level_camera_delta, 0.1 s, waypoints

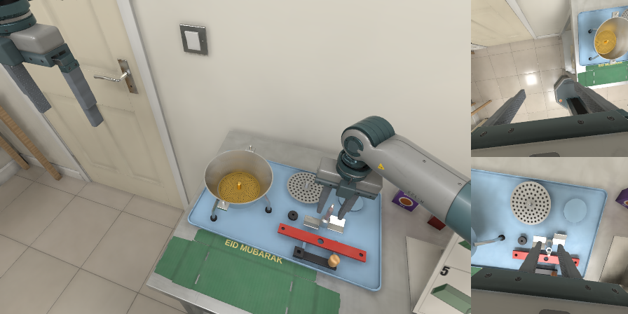R 239 587 340, 0 100 0, 93 0 -37, 42. L -348 312 415, 0 100 0, 94 0 -34, 128. Base. Camera 666, -1 74 67, 100 2 0

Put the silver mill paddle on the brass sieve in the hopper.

R500513500500500500500 L499500500500500500500 B500499500
